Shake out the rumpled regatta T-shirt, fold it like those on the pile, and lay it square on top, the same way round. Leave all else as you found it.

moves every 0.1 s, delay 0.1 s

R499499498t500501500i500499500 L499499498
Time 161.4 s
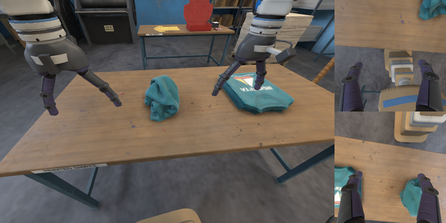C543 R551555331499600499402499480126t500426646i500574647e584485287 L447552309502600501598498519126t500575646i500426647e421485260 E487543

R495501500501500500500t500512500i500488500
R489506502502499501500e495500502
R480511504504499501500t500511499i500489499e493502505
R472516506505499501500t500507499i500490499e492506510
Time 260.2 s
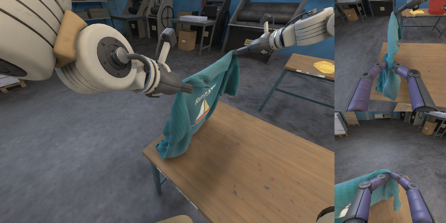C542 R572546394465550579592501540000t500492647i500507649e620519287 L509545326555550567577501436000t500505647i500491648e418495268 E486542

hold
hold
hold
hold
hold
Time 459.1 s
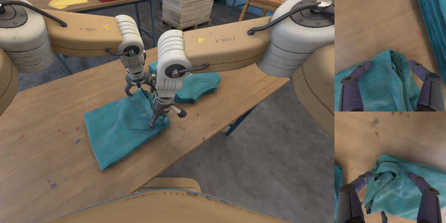C554 R490613320486599509439499420073t500457647i500546647e549524300 L467611358496596528598499520072t500543646i500454646e436523302 E500554

R505501502i500490500 L505500501t500496500i500505500
R505500502i500495500 L504500501i500505500
R505500501t500503500i500495500 L504499501t500497500i500505500
R504500501t500505499i500492499 L505500500t500496499i500508499
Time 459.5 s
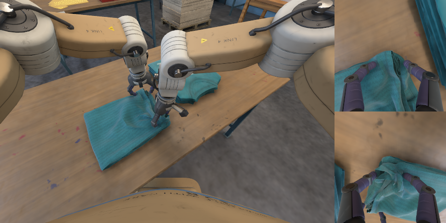C554 R492613321486599509440499420062t500461646i500539647e551524301 L469612359496596528598499520062t500539646i500461647e439524302 E500554

R504499501t500515497i500477495 L504500500t500485497i500522496
R505499501t500523494i500467490 L504500500t500495499i500506499
R505500502t500517496i500477494 L504500500t500503501i500496501
Rt500509499i500491499 Li500489502
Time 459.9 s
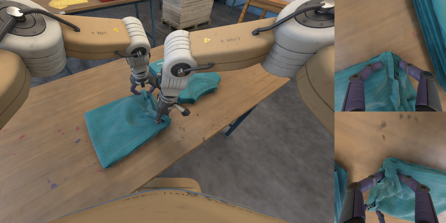C554 R493614322486599509439499420013t500482642i500511640e552525301 L471612360496596528598499520045t500532645i500470645e441525302 E500554

Rt500501502i500501503 Lt500505501i500491502
Rt500499503i500504504 Li500497501
Ri500504503
L500498498i500501500
Rt500500501i500502502
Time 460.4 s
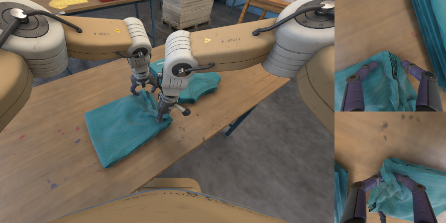C554 R494614323486599509439499420016t500482645i500515645e552525301 L471612360496596528598499520056t500536646i500463647e441525302 E500554

Rt500499501i500502501
Ri500502501
L500500498
R501500498 L501501498
R502502498 L501503499
R502504497i500501501 L501505499
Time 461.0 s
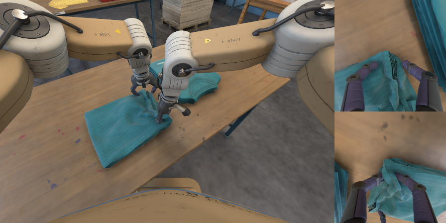C554 R494615322486599509439499420019t500481645i500516646e552525301 L471613360496596528598499520056t500536646i500464647e442526302 E500554

R501506497 L501506499
R500507498 L501506498
R500507499 L501506498
R501505499 L501505498
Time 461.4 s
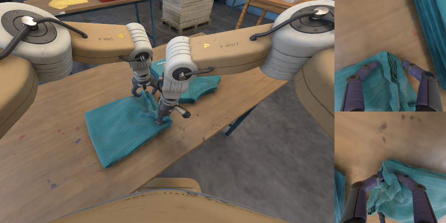C554 R494617322486599509439499420018t500481646i500516646e552527302 L471616360495596528598499520057t500536646i500463647e442528302 E500554

R501504499 L501505499i500501500
L500504499i500502500
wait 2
Li500502501
hold
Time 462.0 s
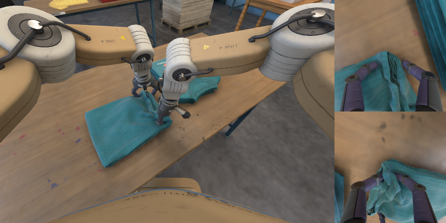C554 R494617322485599509440498420018t500481646i500516645e552527302 L471616361494596528598500520056t500536646i500463646e443529302 E500554

R501501500
R501498500
R501495500i500502501
R501492500 Li500503502
R501491499
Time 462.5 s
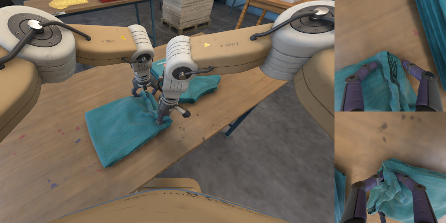C554 R494616323486599509439498420019t500481646i500517646e552526302 L471616361494596528598500520056t500536646i500463646e443529302 E500554

R501490499
R501491500
hold
R500498499
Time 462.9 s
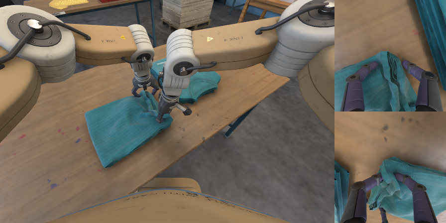C554 R494613323486599509439499420020t500481646i500517646e553524302 L471616361494596528598500520056t500536646i500464647e443528302 E500554

hold
Li500503501
hold
Rt500498501i500502501
Rt500491501i500510501
Rt500484501i500517501
Rt500483500i500518500
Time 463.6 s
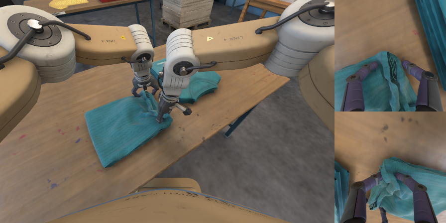C554 R494613323486599509439499420036t500473647i500525647e553524302 L471616361494596528598500520056t500536646i500464647e443528302 E500554

hold
hold
hold
Li500504501
hold
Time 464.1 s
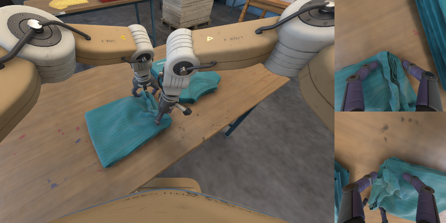C554 R494613323486599509439499420059t500461646i500537647e553524302 L471616361494596528598500520056t500536646i500464647e443528302 E500554

hold
R500500499
R501502498
R501505498 Li500503500
R501506499
R500507499
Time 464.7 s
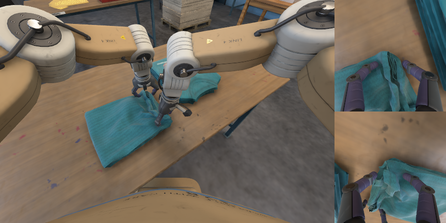C554 R494615322486599509439499420059t500461646i500537647e553526302 L471616361494596528598500520056t500536646i500464646e443528302 E500554

R500507499i500501500
R500506499
R501505499
R501504499
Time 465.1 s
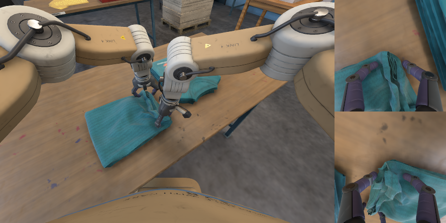C554 R494617322485599509440498420059t500461646i500537646e553527302 L471616361494596528598500520056t500536646i500464646e443529302 E500554

Ri500502501
hold
Li500503501
Rt500505500i500496502 Lt500495500i500507501
R501502499i500496501 Li500505501
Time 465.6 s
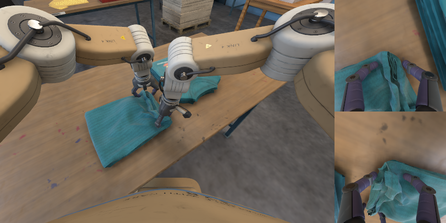C554 R494617322485599508440497420058t500462646i500537646e553528302 L471616361494596528598500520055t500536646i500464646e443529302 E500554

Rt500505500i500496501 Lt500495500i500501500
R501502500t500505500i500495501 Lt500495500
Rt500506500 Lt500495500
Rt500506500 Lt500494500i500500501
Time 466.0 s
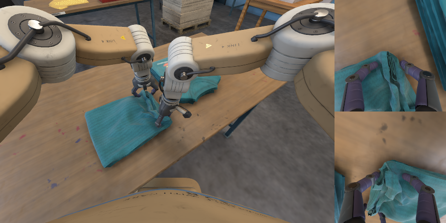C554 R494617322485599508440497420049t500469646i500535646e553527302 L471616361494596528598500520049t500529646i500463646e443529302 E500554

Rt500506499i500495500 L501502498t500494500i500500501
Rt500506499 Lt500494500
Rt500506500 Lt500494500i500500501
Lt500494500
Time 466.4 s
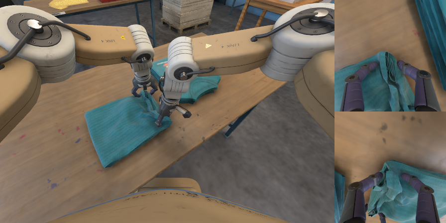C554 R494617322485599508440497420041t500476646i500534646e553527302 L471616361495596528598500520042t500522646i500463646e443529302 E500554

Rt500504500i500500501 Lt500494500
Rt500505500 Lt500494500
Rt500505500 Lt500494500
Rt500505500 Lt500494500
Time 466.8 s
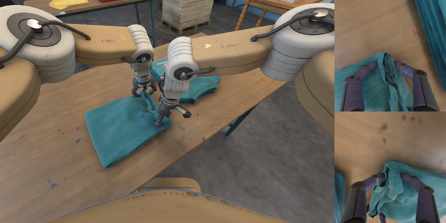C554 R494617322485599508440498420036t500481646i500534646e553527302 L471616361495596528598500520035t500514646i500463646e443528302 E500554

Rt500505500 Lt500494500i500500501
Rt500505500 Lt500494500
Rt500505500 Lt500494500
Rt500506500 Lt500494500
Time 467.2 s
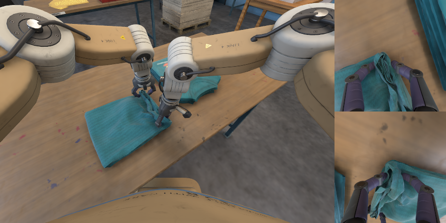C554 R494617322485599508440498420031t500487646i500534646e553527302 L472616361495596528598500520028t500507647i500462646e443528302 E500554

Rt500506500 Lt500494500
Rt500506499 Lt500495498i500507500
Rt500506499 Lt500487492i500523496
Rt500506499 Lt500480487i500536490
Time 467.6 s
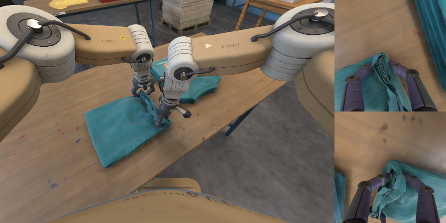C554 R494617322485599508440498420025t500493646i500534646e553527302 L471616361494596528598500520017t500500644i500466646e443528302 E500554

Rt500505500 Lt500480487i500537488
Rt500505500 Lt500483490i500531489
Rt500509495i500485497
Rt500517489i500470491
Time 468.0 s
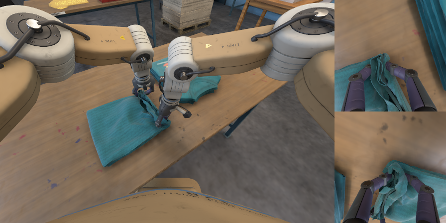C554 R494617322485599508440498420019t500498646i500534646e553527302 L471616360495596528598499520004t500494642i500473644e443528302 E500554

Rt500522485i500461486 Li500531489
Rt500518489
Ri500471489 Li500532488
hold
R501500499i500470488
Rt500517489
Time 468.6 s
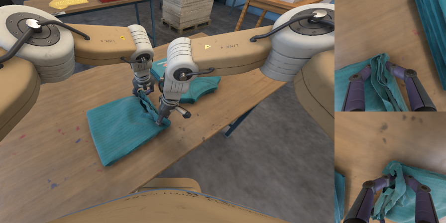C554 R494617322486599509440498420003t500504643i500524644e553528302 L471616360495596528598499520004t500494642i500473644e443528302 E500554

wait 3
R501497498 L500499499
R501491498e500496500 L500493499e501495500
R501485498t500518489e500493500 L500486499e501488499
R500478498e500488500 L500478499e502482498
R500475498i500469487e500485499 L500474498i500532487e503479498
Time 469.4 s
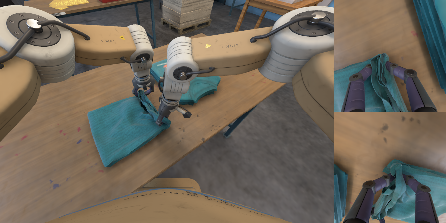C554 R495618322486599509439499420003t500504643i500524645e553529302 L472617361495596528598499520003t500494643i500474645e443528302 E500554

R500469499e500480499 L500468498e502475498
R501471498e500481499 L500471498e503477498
R501473499e500481499 L499473499e503478498
R500478499e499484499 L499478498e504483498
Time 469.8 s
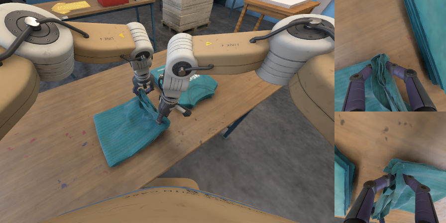C554 R494616323486599509440499420002t500505643i500524645e554530303 L472615362496596528598498520003t500494643i500474645e443526302 E500554

R500480498e499486499 L499480498e504485499
R500477498e499483499 L500476498e504481499
R501477499e499482499 L500476498e505480498
R501476499e499482499 L500477498e504481499
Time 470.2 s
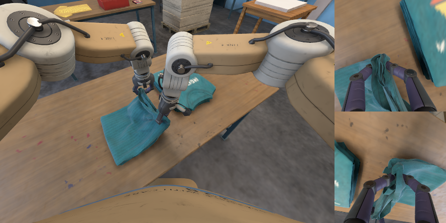C554 R494616324486599509440499420002t500505643i500524645e554532303 L472615362496596528598499520003t500494643i500474645e443527302 E500554

R500475498e499481499 L499476498e504481499
R500475498e499481499 L500475498e504479499
R501475498e499482499 L500475498e504479499
R501477499e499483499 L500477497e504481499
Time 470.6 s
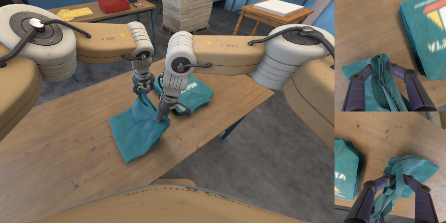C554 R494616324486599509440499420002t500505643i500524645e554534303 L472615363496596528598499520003t500494643i500474645e444527302 E500554

R501482499e499485499 L499481497e504484499
R500488498e499492499 L499488498e504490499
Re498501500
L500498498
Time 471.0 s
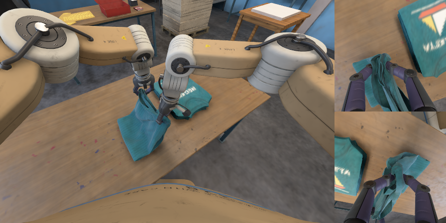C554 R494618325486599509440499420002t500505643i500524645e554538303 L472618363496596528598499520003t500494643i500474645e444530302 E500554

hold
R501498499
hold
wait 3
Le505497498
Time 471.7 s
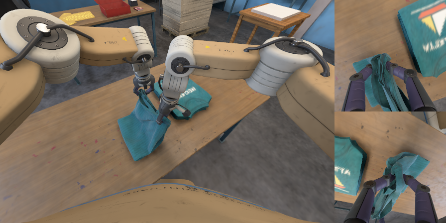C554 R494618325486599509439499420002t500505643i500524645e554539303 L472618363496596528598499520003t500494643i500474645e444530302 E500554

R500496498 L499496497
R500488498501500500500e498487500 L498487496500498500500e502499499
R500478498502501499500e498474499 L497477497499496500500e502489498
R501469499e496466497 L494470496498495500500
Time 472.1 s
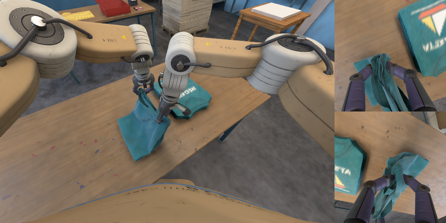C554 R494615325486599510439500420002t500505643i500524645e554533303 L471614363495596528598498522003t500494643i500474645e444525302 E500554

R502465499501501499500e497463495 L494465496498494500500
R503463499502501499500t500518488e498461493 L494464496498493500500
R503464499502500498500e498463491 L496467497498493500500
R502465499502500498500e496463488 L496468498497493500500
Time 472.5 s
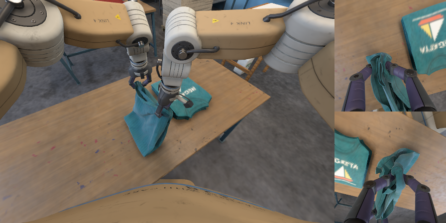C554 R495601325488598513438503422002t500505643i500524645e553518301 L469601362493597525595499530003t500494643i500474645e445517300 E500554

R501468499e496467487 L496469498497492500500
R502472499502501499500e496473488 L498471497498493500500
R503473501502500498500 L499472496499492499500
R503476502502498498500 L498474496500491497500
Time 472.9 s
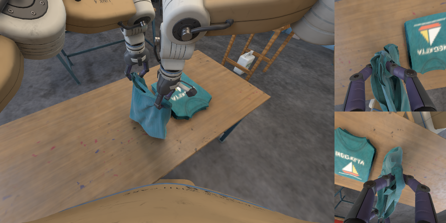C554 R496589325490598516438507422002t500505643i500524645e552505295 L468589362491597521592499540003t500494643i500475645e451514297 E500554

R502477502503496497500e496483490 L497477496501490496500
R505478502503495497500e497480488 L496477496502490495500
R507478503503494497500 L497478495502490495500e490486497
R509478504503494497500 L498479495501490495500
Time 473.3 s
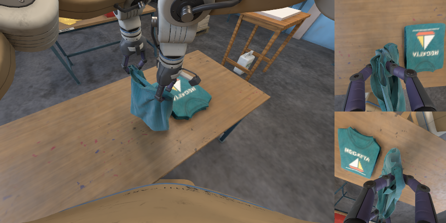C554 R498580327493598519443512419002t500504643i500524645e552498291 L467579362495597522585493553003t500494643i500475645e448508296 E500554

R509479505503494497500 L498480495501489495500
R510481507503495497500 L498480496502489494500
R510483508503495497500 L499481496502490494500e489488497
R510483509503495497500 L498483495502490495500e491489496
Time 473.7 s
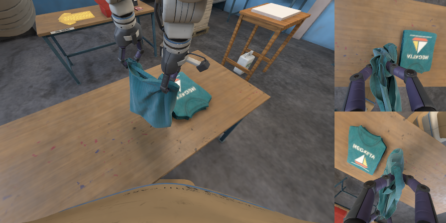C554 R501572330496597523451518415002t500505643i500523645e553493288 L467571362499597524575485565003t500494643i500475645e443503294 E500554

R511485509503494497500i500469487 L499484495502490495500e492491497
R512486509503494497500 L499485496501489494500e492493497
R511487509503495497500 L500486496501489494500
R510489508504494498500 L500489496502490495500
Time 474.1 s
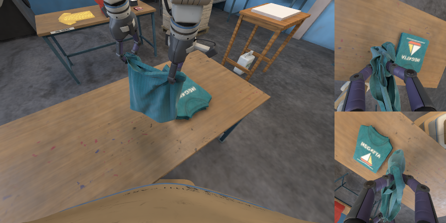C554 R506566335498596526459523412002t500505643i500523645e554490286 L466564361503596526562478575003t500494643i500475645e439499293 E500554

R510491507504493498500 L501490496503490495500
R511491507505493499500 L501491495504490495500e486493498
R510490508505493499500 L502491495504490495500e486492496
R510490508504492499500 L503491495503490495500
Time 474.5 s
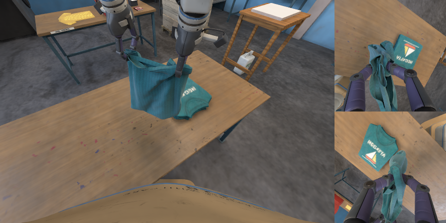C554 R510562339497595532468529410002t500505643i500523645e559488285 L467561360505595532549470582003t500494643i500475645e433495291 E500554

R510491508504492499500 L504492495503490494500
R511492509505493500500 L504493495503489494500
R510493510505493500500 L504493494504490495500
R510493510505492499500 L505493493504490495500e494496498
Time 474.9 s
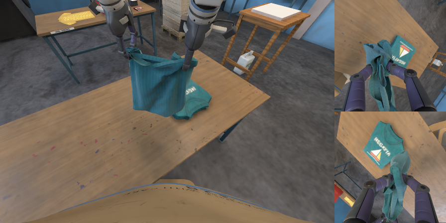C554 R514559343494593537478535409002t500504643i500523645e564487284 L468558359507593537534463587003t500494643i500475645e428494291 E500554

R509493510505492499500 L506493493504490495500e496494495
R509494510505492500500 L507494493503490495500
R510495510504492500500 L507495492503490495500
R510496511504492499500 L508496493503490495500
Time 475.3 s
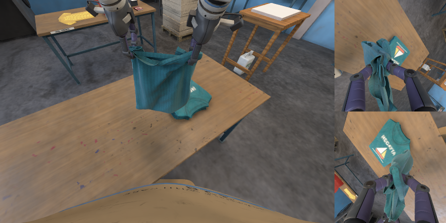C554 R518557349490590542489541409002t500504643i500523645e569487284 L470555357508590543519456588003t500494643i500475645e426491289 E500554

R510497511505493499500 L507496494503490495500
R508498508504495500500 L505497495503492496500
R507498506503496500500 L503498496502494497500
hold
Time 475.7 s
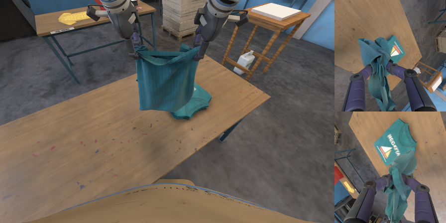C554 R522556353487588546497546411002t500504643i500523645e573487285 L473554355508587548504452587003t500494643i500475645e425491289 E500554

hold
hold
hold
L500499498501500500500
